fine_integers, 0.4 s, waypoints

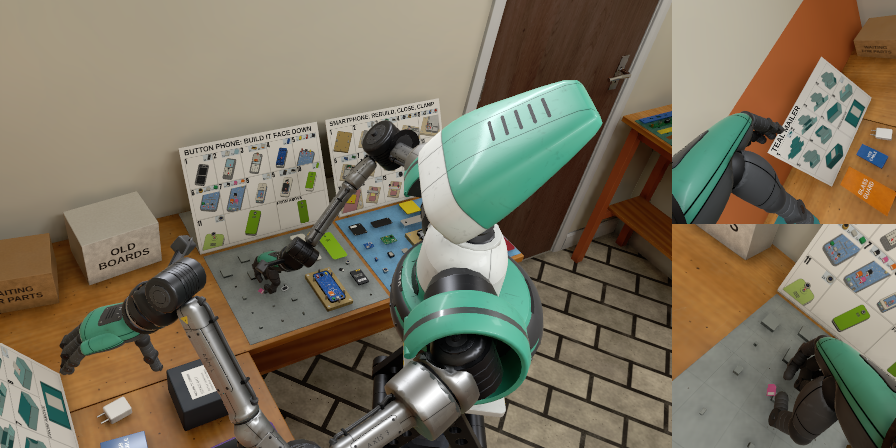R 401 -345 838, 9 8 -99, 66 -75 0, 7, tips 18 31 106, 18 63 108, 7 43 74, -9 40 66, -21 39 60. L 530 276 1293, 0 0 -100, -100 0 0, 96, tips 15 12 123, 21 -106 124, 4 -106 125, -13 -107 122, -28 -104 102. Base. Camera 237 854 2098, 0 -76 -64, -99 -8 11
40075,-34482,83754,-28926,-10940,-1772,710,1775,3094,10623,1770,6301,10788,657,4307,7412,-944,4001,6596,-2128,3906,5965,52961,27606,129314,22213,-22212,-2,9600,1505,1198,12309,2111,-10566,12423,396,-10621,12529,-1255,-10689,12154,-2813,-10440,10220,0,0,0

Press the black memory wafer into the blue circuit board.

40127,-34442,82632,-28935,-10949,-1757,699,1769,3059,10691,1756,6300,10780,655,4312,7428,-945,4000,6604,-2111,3908,5976,53013,27633,129289,22212,-22208,-4,9600,1502,1198,12309,2112,-10565,12424,396,-10619,12530,-1256,-10691,12154,-2813,-10439,10221,1,20,0
